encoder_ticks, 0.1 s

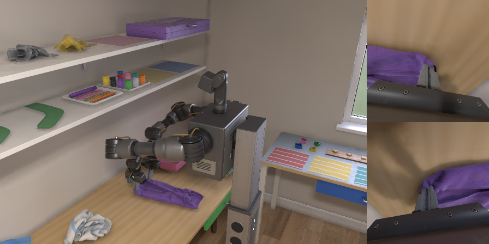R joints 77 15 -108 88 -58 -12 68, 511 -71 40, 6 18 -98, -100 -4 -7, 4. L joints 81 12 -114 88 -53 -10 77, 515 59 42, 8 -17 -98, 100 4 7, 3. Torso joints 775. Base. Camera -473 1421 1152, 42 -82 -38, -89 -46 2
2927,2219,824,3050,1392,1915,2820,4,2970,2182,748,3050,1447,1936,2922,3,775,0,0,2048

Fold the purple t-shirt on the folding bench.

2947,2236,837,3125,1363,1897,2862,3,2990,2194,767,3118,1415,1919,2979,2,775,0,0,2048
